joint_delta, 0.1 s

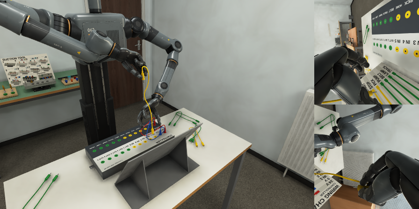R joints 101 80 -115 141 9 -11 21, 453 5 494, 70 25 -67, -33 94 0, 5, tips 17 34 124, 24 55 125, 6 56 125, -14 42 57. L joints 26 64 -80 108 -21 6 -2, 432 72 200, 68 -30 -66, 43 90 3, 80, tips 17 2 124, 28 -93 125, 6 -95 125, -13 -40 67. Torso joints 903. Base. Camera 1104 -448 763, -68 57 -46, 63 77 2

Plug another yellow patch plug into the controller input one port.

R500500500501500499500495t501509498i500496499m500495498r500499501 L553474469471506487519482t500488500i499509500m500511500r500500500 B500500500
